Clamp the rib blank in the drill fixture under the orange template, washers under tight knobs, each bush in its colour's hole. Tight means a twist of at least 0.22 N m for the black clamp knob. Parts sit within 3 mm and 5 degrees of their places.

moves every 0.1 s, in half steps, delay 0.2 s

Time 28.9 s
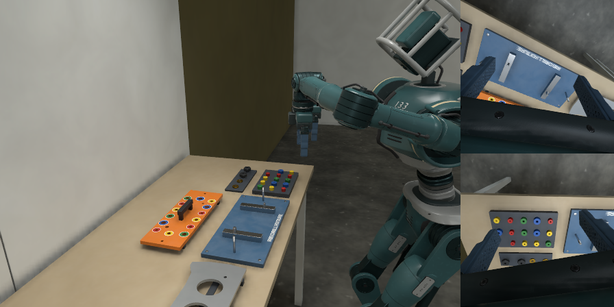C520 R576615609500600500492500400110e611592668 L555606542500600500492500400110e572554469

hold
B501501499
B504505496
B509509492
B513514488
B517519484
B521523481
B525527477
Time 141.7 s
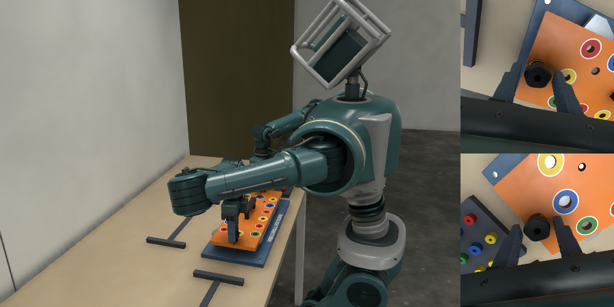C520 R526659587500600500442500419043e587595630 L498658500500600500510500599044e476587430

R500500500500388500500 L500500500501388502500
R500500500500412500500 L500500500501412502500
R500500500500454500500 L500500500500454500500
R500500500
hold
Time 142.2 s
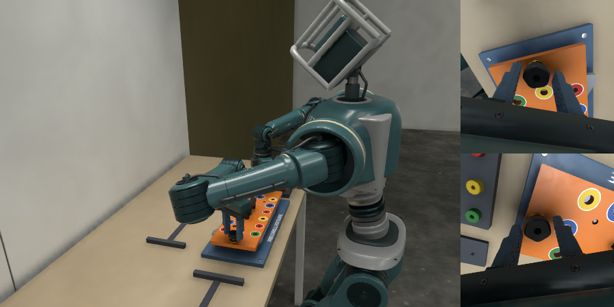C520 R526659587500600500527500404043e586593631 L498658500500600500429500570044e476591429

hold
R500500500500500500475 L500500500500502500475
hold
hold
hold
hold
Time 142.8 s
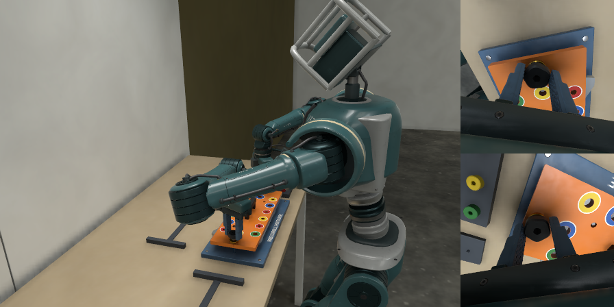C520 R526659587500600500529500404034e586593631 L498658500500600500428500570033e476591429

hold
R500500500500524500500 L498500501500524500500e498492501
R500500500500568500500 L498500501500566500500
R500500500500600500500 L500500500500598500500
R500500500499610498500 L500500500500612500500e498486504
R500500500499612498500 L500500500500612500500
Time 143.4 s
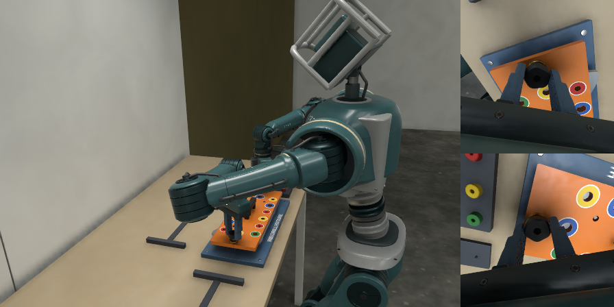C520 R526659587500600500508500400033e587593630 L498658500500600500444500583033e476590429

R501500502500612500500 L500500500499612498500e497482506
R501500502500612500500 L500500500499612498500
R501500502499612498500e499502498 L500500500500614500500
R500500500499612498500 L499500498498612501500
R500500500499612498500 L499500498498612501500e497482506
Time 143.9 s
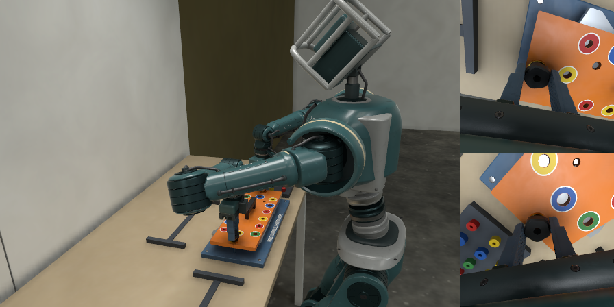C520 R526659587500600500420500440033e587596630 L498658501500600500540500592033e476586430

R501500502499612498500 L499500498498612501500
R501500502499614498500 L499500498498612501500
R501500502501614497500 L498500497498612501500
R501500502501612497500 L498500497498612501500e499484505
R501500502501612497500 L496500498498612501500
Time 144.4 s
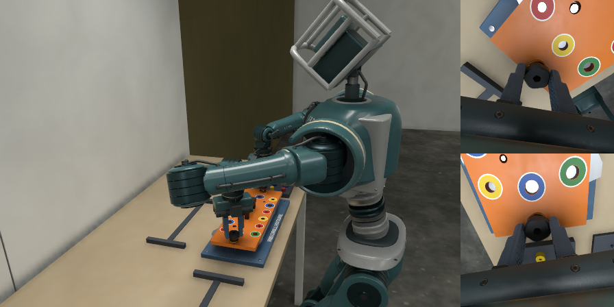C520 R526659587500600500407500536033e588598630 L498658501500600501599500515033e475583431

R501500502499612498500 L496500498498612501500
R501500502499612498500 L496500498498612501500
R501500502499612498500 L496500498499612503500e500482507
R501500502499614498500 L495500499499612503500
R501500502499614498500 L495500499499612503500
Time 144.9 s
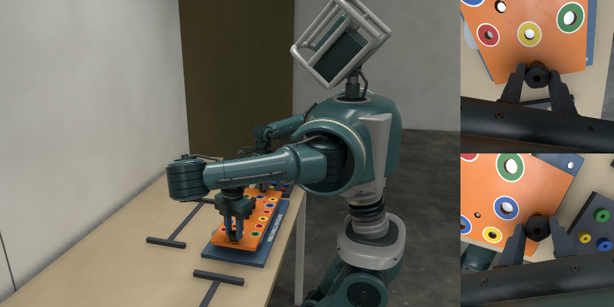C520 R526659587499600500480499598033e589600629 L499658501501600501565500424033e475580432

R501500502499612498500 L495500499499612503500
R501500502497612499500e502506499 L494500501499614503500
R501500502497612499500 L494500501499612503500e499480510
R499500503497612499500 L494500501499612503500
R498500501499612498500 L495500503499612503500
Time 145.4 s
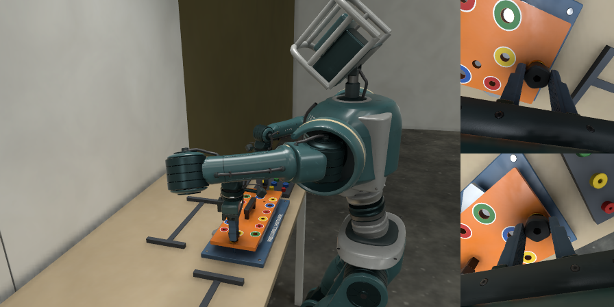C520 R526659586500600501572500569033e589603628 L499658500501600500470500404033e474577433

R499500503500614500500 L495500503499612503500
R499500503500614500500 L495500503501612502500
R499500503499612498500 L496500505501614502500e500482507
R499500503500588500500 L498500504499588503500
R499500503500546500500 L498500504501546502500
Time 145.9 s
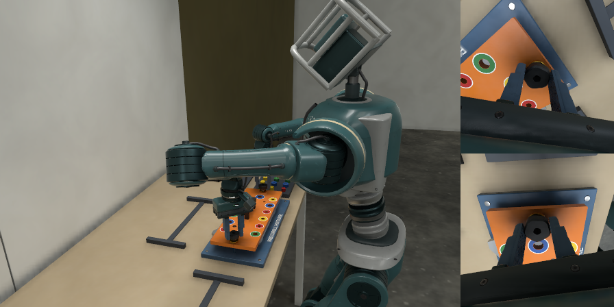C520 R526659586500600500597500475033e589606627 L498659500501600500403501474032e474573435

hold
hold
hold
R499500503500498500514 L498500504501498502515
R499500503500498500511 L498500504501498502511
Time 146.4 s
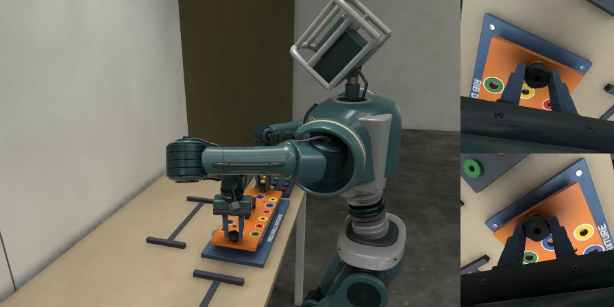C520 R526659586500600500579500439033e590608627 L498659500501600500401501514032e474571436

R500500500
L500500500500500500500
R499500498500476500500 L500500500500476500500
R500500500500434500500 L500500500500434500500
R500500500500400500500 L500500500500400500500
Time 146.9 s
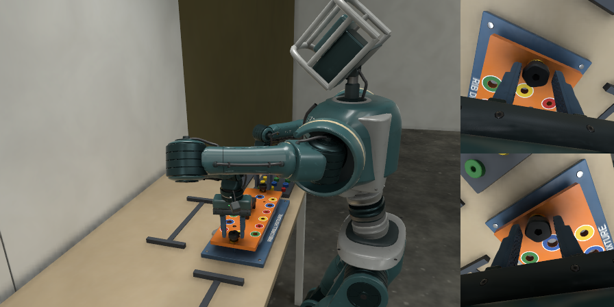C520 R526659587500600500580500439044e590607627 L498659500500600500401500514043e474571436

R500500500500388500500e497482506 L500500500500388500500
R500500500500388500500 L500500500500388500500
R500500500500388500500 L500500500501388502500e500508496
R502500499500388500500 L500500500501388502500
R500500500500388500500 L500500500502388499500
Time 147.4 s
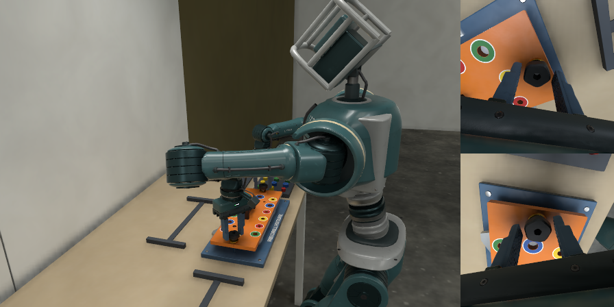C520 R526659587500600500599500516044e589604628 L498658500500600500421500438043e474575435

R500500500498388501500 L500500500502388499500
R500500500498388501500 L500500500500388500500e500508496
R500500500501388502500 L500500500501388502500
R500500500501388502500e498484504 L500500500501388502500
R500500500500388500500 L502500499502388499500
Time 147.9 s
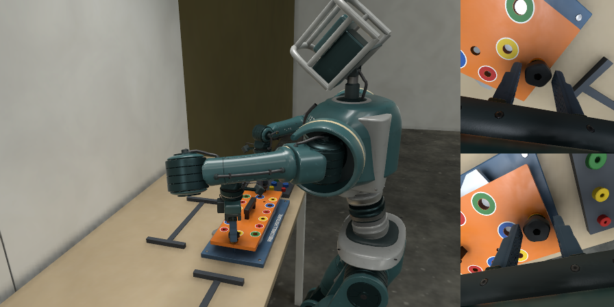C520 R526659587500600500539500592044e589602629 L498658500500600500511500401043e474578433

R500500500500388500500 L500500500502388499500
R499500498498388501500 L500502500500388500500e501512497
R500500500498388501500 L499500498500388500500
R500500500500388500500 L500500500500388500500
R500500500501388502500 L500500500501388502500
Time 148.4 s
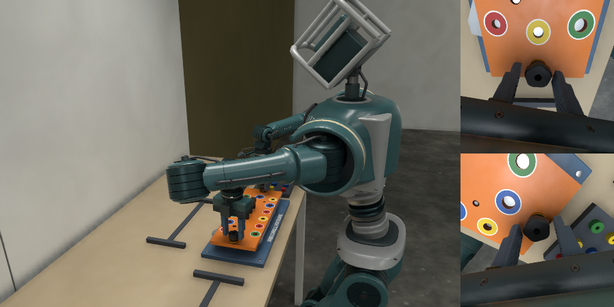C520 R526659587500600500443500582044e588599629 L498659500500600500590500456043e475581432

R500500500500388500500e497486502 L500500500501388502500e498510497
R500500500500388500500 L500500500500386500500
R500500500500388500500 L500500500500386500500
R502500499500388500500 L500502500500388500500
R500500500500388500500 L502500499501388502500e502510499
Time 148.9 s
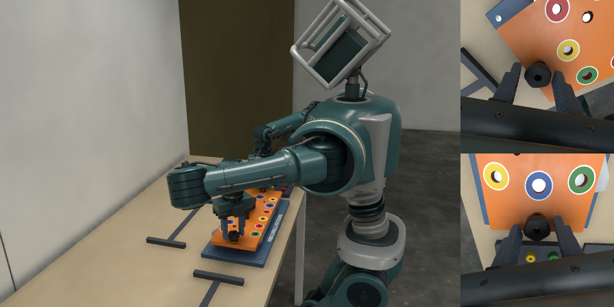C520 R526659587500600500400500496044e587596630 L498658500500600500585500553043e475584431

R500500500498388501500 L500500500501388502500
R500500500498388501500e499486503 L499500498500388500500
R500500500500388500500 L499500498502388499500
R500498500501388502500 L500500500500388500500
R500500500500388500500 L501500502500388500500e502512499
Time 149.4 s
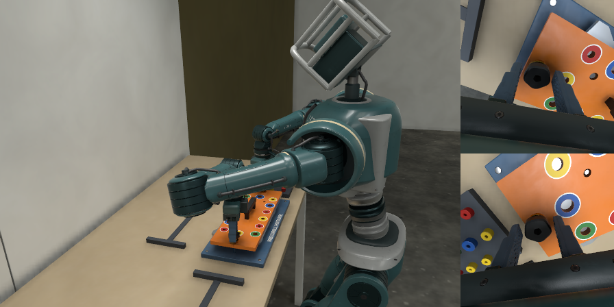C520 R526660587500600500451500413044e587594630 L498658500500600500500500600043e476588430

R500500500500412500500 L500500500500412500500
R500500500500454500500 L500500500501454502500
R500500500
L500500500500500500500
L500500500
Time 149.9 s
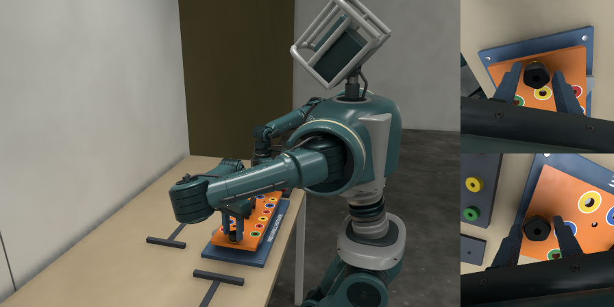C520 R526659587500600500528500404044e586592631 L498658500500600500428500570043e476591429

hold
R500500500500500500474 L500500500500500500475
hold
hold
hold
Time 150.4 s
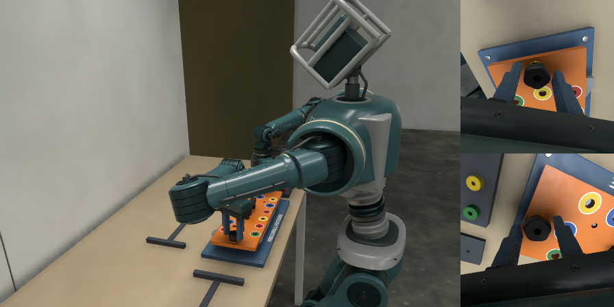C520 R526659587500600500529500404040e587592631 L498658500500600500428500569043e476591429

hold
hold
R500500500500524500500 L500500500500524500500
R500500500500568500500 L500500500500568500500
R500500500500600500500 L500500500500600500500e498486504
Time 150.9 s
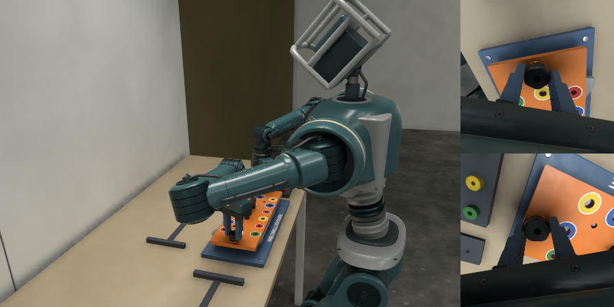C520 R526659587500600500528500404033e587593631 L498658500500600500429500570033e476591429

R500500500500610500500 L500500500500610500500
R500500500499612498500 L500500500497612499500
R500500500499612498500e500502500 L500500500497612499500e497484506
R499500503499612498500 L500500500497612499500
R499500503500612500500 L502500499497612499500
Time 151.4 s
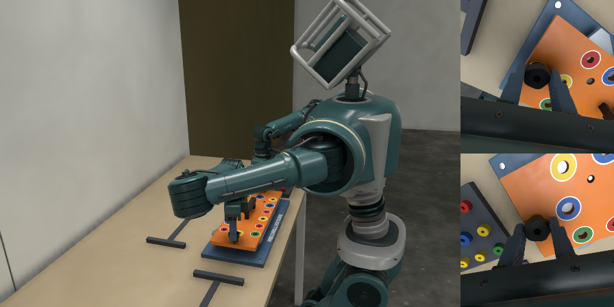C520 R526660586500600500442500419033e587595630 L498658500500600501511499599033e476589429

R499500503502614499500 L501500497498612501500e497480506
R501500502501614497500 L501500497498612501500
R501500502501614497500 L501500497498614501500
R501500502501612497500 L498500497498614501500
R501500502501612497500 L498500497497612502500
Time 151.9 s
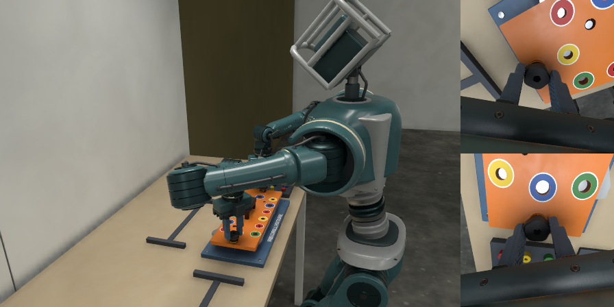C520 R526660586500600500400500506033e588596630 L498659501500600501590499544033e475584431

R501500502501612497500 L498500497497612502500e496480509
R501500502499612498500 L498500497498612501500
R501500502499612498500 L496500498498612501500
R501500502499612498500 L496500498499612503500
R501500502499614498500e499504498 L496500498499612503500e500484507
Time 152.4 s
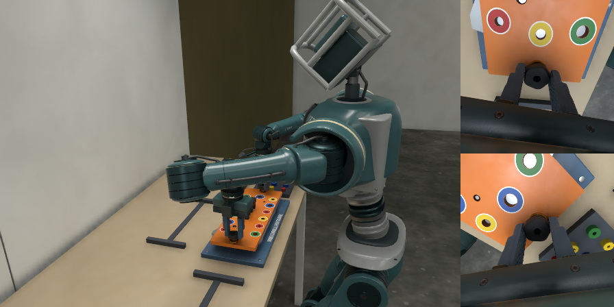C520 R526660586499600500452499587033e588599629 L498659501501600501585500447033e475581432

R501500502499614498500 L495500499499612503500
R501500502499612498500 L495500499499612503500
R501500502499612498500 L493500500499612503500e499482505
R501500502497612499500 L494500501499612503500
R500500500497612499500 L494500501499612503500
